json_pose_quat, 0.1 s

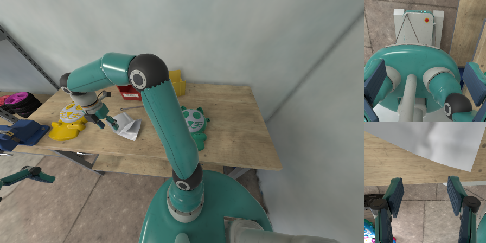R 445 -376 1028, 0 0 -100, -100 1 0, 58. L 368 -56 1204, 0 0 -100, 0 -100 0, 96. Camera 68 -75 1498, 6 -61 -79, -100 -9 0
{"right": {"position": [0.445, -0.376, 1.028], "rotation": [0.002, -0.703, 0.712, 0.001], "gripper": 0.058}, "left": {"position": [0.368, -0.056, 1.204], "rotation": [0.002, 1.000, 0.000, -0.001], "gripper": 0.096}}

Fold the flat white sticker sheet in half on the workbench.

{"right": {"position": [0.455, -0.371, 1.027], "rotation": [0.002, -0.641, 0.767, 0.001]}}
